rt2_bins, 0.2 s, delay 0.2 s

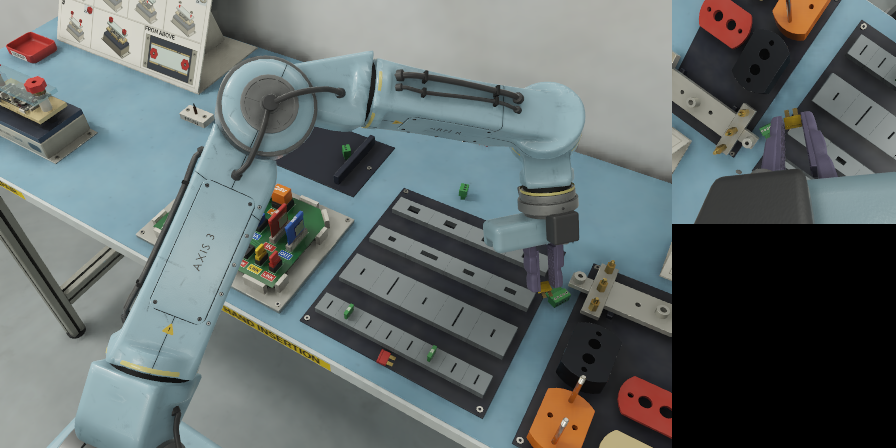R 531 -285 79, -37 -36 -85, -71 70 1, 18. Camera 12 -327 703, 55 39 -74, 53 -84 -5

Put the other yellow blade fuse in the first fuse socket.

0 122 178 132 161 118 138 255
